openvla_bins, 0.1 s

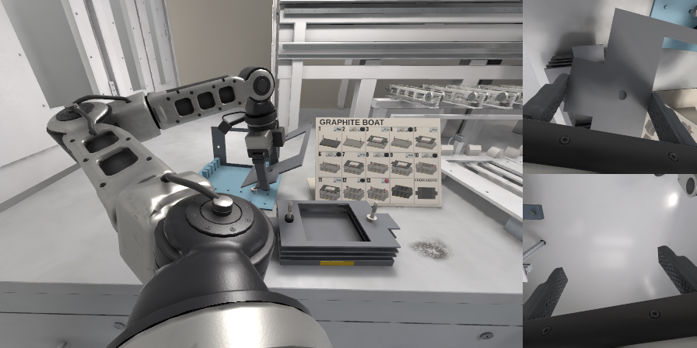R 244 490 -423, 0 88 47, -23 -45 86, 110. L 22 -4 525, 16 83 53, 28 -55 79, 92. Base. Head 77 28. Camera 1259, 0 -88 -47

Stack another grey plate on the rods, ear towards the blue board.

128 128 128 128 128 128 255 124 131 124 130 138 144 191 128 128 128 128 128
